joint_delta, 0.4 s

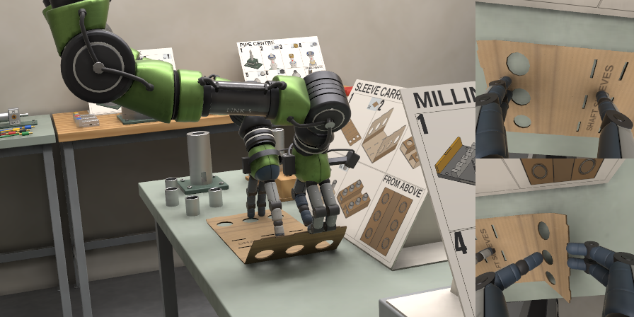R joints 11 3 79 39 -86 82, 470 -226 908, 0 -1 -100, -12 -99 1, 31, tips 0 -25 130, 12 24 129, -12 24 130. L joints -21 15 57 42 -66 88, 483 -10 866, 1 1 -100, -12 -99 -1, 126, tips 0 75 146, 12 -73 147, -12 -74 147. Torso joints 845. Base. Camera -78 -1244 1284, 37 90 -21, 92 -39 -6

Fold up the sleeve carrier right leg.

R381498543413533631492t500500500i500492499m500491497 L485514458478530511490t500496501i500509503m500512503 T498 B500500500
